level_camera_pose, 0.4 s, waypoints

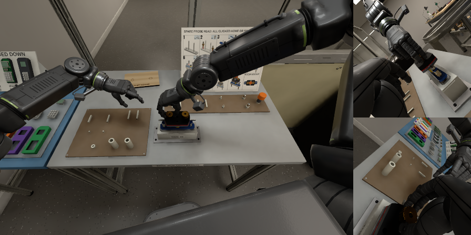R -25 400 309, 1 100 1, -99 1 11, 19, tips 12 23 104, 21 55 105, 6 55 105, -8 34 49, -17 32 45. L -165 402 364, 43 90 -6, -90 43 12, 46, tips 12 1 103, 13 -79 103, 5 -36 62, -8 -33 55, -18 -32 50. Base. Head -13 53. Camera 535, 0 80 59, 100 0 0
R494600327501600501401501511019t500500500i500500500m500500500r500500500l500500500 L459600341543590494410543512046t500500500i500500500m500500500r500500500l500500500 B500500500 E500500

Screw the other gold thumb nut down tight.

R494600327500600500416500555004t503517495i498492498m500491497l500501500 L458600341543590494410543512046i500501500r500500499
